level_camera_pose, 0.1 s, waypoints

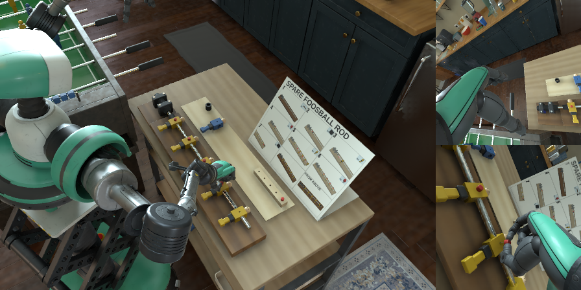R 17 1039 695, 25 96 -8, 47 -5 88, 1, tips 18 35 106, 19 56 108, 7 45 63, -10 42 56, -22 42 51. L -254 620 1084, 0 100 0, -60 0 -80, 96, tips 15 12 123, 21 -106 124, 4 -106 125, -13 -107 122, -28 -104 102. Base. Camera 1890, 0 77 64, 100 0 0
R504760424525596492547495588001t500500500i500500500m500500500r500500500l500500500 L437655521500600500440500420096t500500500i500500500m500500500r500500500l500500500 B500500500

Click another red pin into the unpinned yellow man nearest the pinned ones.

R504760424524597491547496588000t501510495i502489494m500499500r500499501
